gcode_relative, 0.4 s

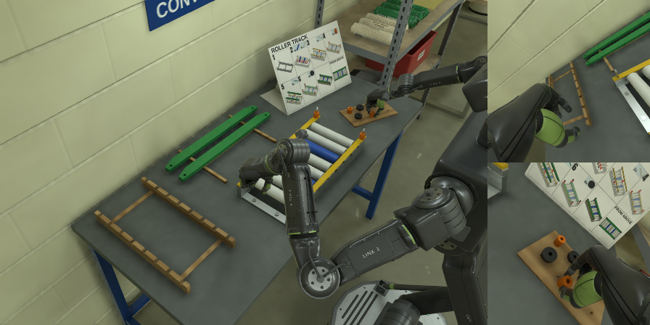R 495 -505 30, 0 0 -100, 98 -17 0, 7, tips 15 30 124, 17 60 125, 6 44 67, -9 40 59, -21 40 53. L 483 338 272, 0 0 -100, -99 -17 0, 17, tips 15 -24 125, 15 -69 126, 6 -43 74, -10 -40 66, -21 -39 60. Base. Camera -1 986 1156, 45 -55 -70, -77 -63 0

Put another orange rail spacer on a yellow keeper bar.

T1 G91 G1 X3.0 Y33.2 Z46.3 A0.0 B0.0 C2.0 S0.0
T1 M100 (middle) 0.1 0.1 -3.3
T1 M100 (ring) -0.9 1.1 -1.9
T1 M100 (little) -0.2 1.1 -2.1
T2 G91 G1 X-0.1 Y-0.3 Z0.1 A0.0 B0.0 C0.0 S17.2
